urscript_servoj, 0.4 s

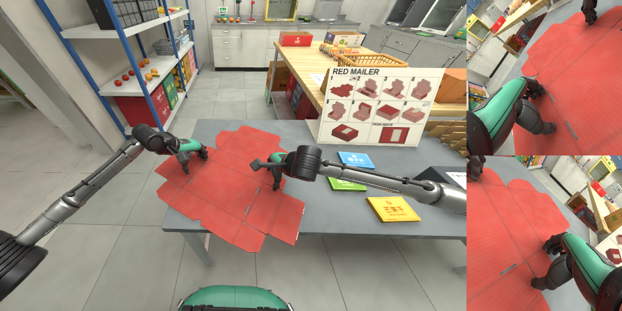R joints 74 53 -82 122 34 -72 73, 491 -125 17, 0 1 -100, 100 4 0, 67, tips 15 4 125, 21 88 125, 4 83 125, -12 89 122, -28 91 109. L joints 41 43 -35 106 51 -67 3, 542 155 17, 1 0 -100, -82 58 -1, 69, tips 13 -5 124, 21 -88 125, 3 -90 125, -12 -89 122, -28 -91 109. Torso joints 196. Base. Head 2 36. Camera 165 3 463, 69 2 -72, 3 -100 0
servoj([1.2836, 0.9329, -1.4397, 2.1302, 0.5869, -1.2639, 1.2714]) # right
rq_move(78) # right
set_thumb([0.015, 0.004, 0.125]) # right
set_index([0.021, 0.088, 0.125]) # right
set_middle([0.004, 0.083, 0.125]) # right
set_ring([-0.012, 0.089, 0.122]) # right
set_little([-0.028, 0.091, 0.109]) # right
servoj([0.7137, 0.7511, -0.6154, 1.8585, 0.8865, -1.1707, 0.0512]) # left
rq_move(72) # left
set_thumb([0.013, -0.005, 0.124]) # left
set_index([0.021, -0.088, 0.125]) # left
set_middle([0.003, -0.090, 0.125]) # left
set_ring([-0.012, -0.089, 0.122]) # left
set_little([-0.028, -0.091, 0.109]) # left
set_torso([0.196])
set_base([0.000, 0.000, 0.0000])
set_head([0.0281, 0.6240])

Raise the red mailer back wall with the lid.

servoj([1.3154, 0.9534, -1.4283, 1.9821, 0.7315, -1.0465, 0.9702]) # right
rq_move(82) # right
set_thumb([0.015, 0.008, 0.125]) # right
set_index([0.021, 0.085, 0.125]) # right
set_middle([0.004, 0.087, 0.125]) # right
set_little([-0.028, 0.091, 0.108]) # right
servoj([0.6520, 0.7376, -0.6184, 1.9652, 0.6919, -1.2312, 0.3307]) # left
rq_move(91) # left
set_thumb([0.015, -0.012, 0.124]) # left
set_index([0.021, -0.084, 0.125]) # left
set_middle([0.004, -0.088, 0.125]) # left
set_ring([-0.012, -0.088, 0.122]) # left
set_little([-0.027, -0.091, 0.108]) # left
